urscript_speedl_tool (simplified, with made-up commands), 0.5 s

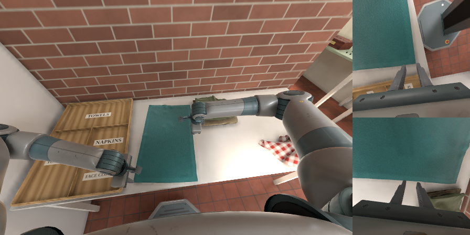R 105 681 453, 0 97 25, 0 -25 97, 36. L -228 701 178, 0 100 7, 0 7 -100, 36. Base. Head -7 51. Camera 1571, 0 78 63, 100 0 0

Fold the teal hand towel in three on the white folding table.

right: speedl(in_tool([0.004, -0.241, -0.039, 0.14, 0.01, 0.01]), a=5)
right: rq_move(183)
left: speedl(in_tool([0.011, 0.006, 0.003, 0.00, 0.00, 0.00]), a=5)
left: rq_move(183)
set_base([0.000, 0.000, 0.000])
set_head([0.00, 0.00])
